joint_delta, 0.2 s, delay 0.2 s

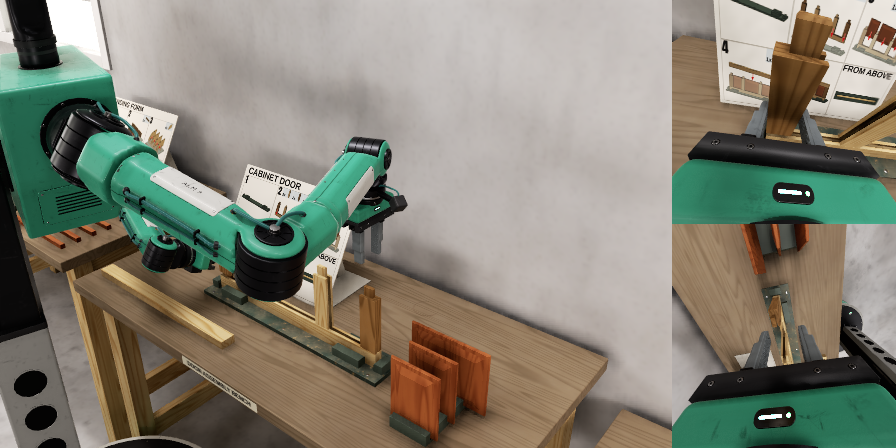R joints 55 65 -57 107 -103 95 -69, 534 -402 1100, -1 0 -100, -96 -27 1, 42. L joints 25 26 -94 111 -40 -104 104, 405 95 900, 87 26 -42, 29 -96 1, 43. Torso joints 820. Base. Camera -114 -1390 1775, 45 77 -46, 85 -52 -3

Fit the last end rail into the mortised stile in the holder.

R500499500500500500500500 L495499500483497511510490 B500500500
